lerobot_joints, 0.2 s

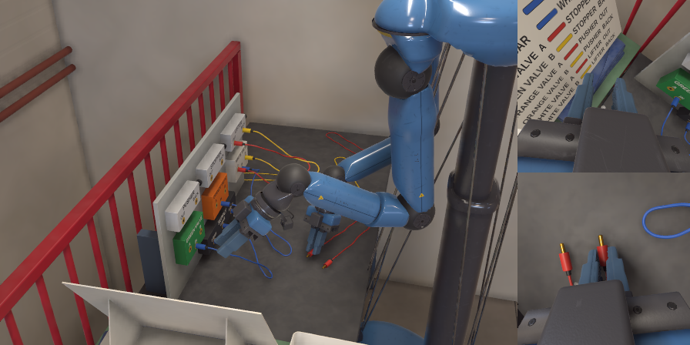R joints -41 -17 96 12 -55 -28, 292 23 30, 18 39 -90, 90 -43 -1, 12. L joints 27 -16 136 -1 -72 1, 429 398 308, 65 35 -67, 47 -88 0, 28. Torso joints 806. Base. Camera 32 1381 1157, 25 -81 -53, -96 -28 -3
{"right_j1.pos": -41.4, "right_j2.pos": -17.4, "right_j3.pos": 95.5, "right_j4.pos": 12.2, "right_j5.pos": -55.4, "right_j6.pos": -28.3, "right_grip.pos": 13, "left_j1.pos": 27.2, "left_j2.pos": -16.1, "left_j3.pos": 136.0, "left_j4.pos": -0.8, "left_j5.pos": -72.2, "left_j6.pos": 1.0, "left_grip.pos": 30, "t1.pos": 806.4, "forward.pos": 0.0, "left.pos": 0.0, "turn_left.pos": 0.0}

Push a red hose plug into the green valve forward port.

{"right_j1.pos": -41.2, "right_j2.pos": -18.4, "right_j3.pos": 102.8, "right_j4.pos": 11.7, "right_j5.pos": -61.7, "right_j6.pos": -26.5, "right_grip.pos": 0, "left_j1.pos": 27.2, "left_j2.pos": -16.1, "left_j3.pos": 136.0, "left_j4.pos": -0.8, "left_j5.pos": -72.2, "left_j6.pos": 1.0, "left_grip.pos": 30, "t1.pos": 806.4, "forward.pos": -0.2, "left.pos": 0.0, "turn_left.pos": 0.0}
